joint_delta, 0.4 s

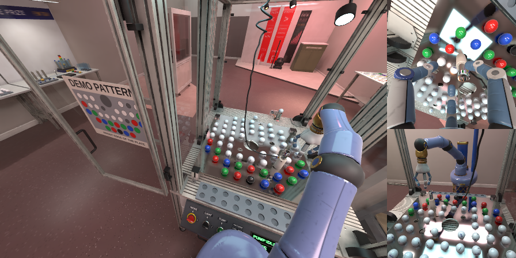R joints 22 53 12 40 -11 83 -109, 660 -206 248, 6 -5 -100, -7 100 -5, 60, tips 0 -38 146, 33 19 147, -33 19 146. Torso joints 542. Base. Head 20 39. Camera 20 180 778, 73 27 -63, 34 -94 0

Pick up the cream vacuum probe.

R462512501502512495572499t500501500i500500500m500500500 B500500500 E499500
